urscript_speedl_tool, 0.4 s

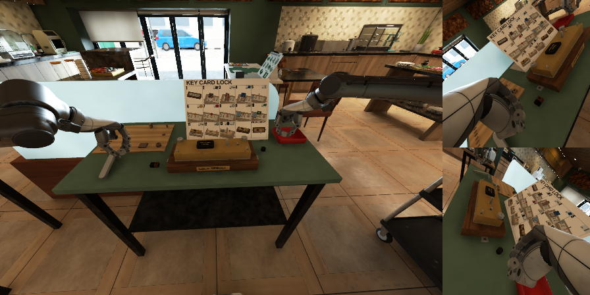R 269 335 534, 0 100 1, -82 0 57, 17, tips 16 32 134, 26 66 135, 7 65 135, -11 47 60. L -349 322 398, 0 100 0, -36 0 -93, 16, tips 16 -33 134, 26 -66 136, 7 -64 135, -11 -46 60. Base. Camera 444, 0 61 79, 100 0 0

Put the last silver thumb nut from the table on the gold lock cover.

speedl(in_tool([0.048, 0.031, -0.049, -0.01, -0.01, -0.71]), a=5) # right
rq_move(251) # right
set_thumb([0.000, 0.000, 0.000]) # right
set_index([0.000, 0.000, 0.000]) # right
set_middle([0.000, 0.000, 0.000]) # right
set_ring([0.000, 0.000, 0.000]) # right
speedl(in_tool([0.082, -0.058, -0.014, -0.01, 0.00, -0.71]), a=5) # left
rq_move(253) # left
set_thumb([-0.002, 0.002, 0.002]) # left
set_index([0.000, 0.000, 0.000]) # left
set_middle([0.000, 0.000, 0.000]) # left
set_ring([0.000, 0.000, 0.000]) # left
set_base([0.000, 0.000, 0.000])
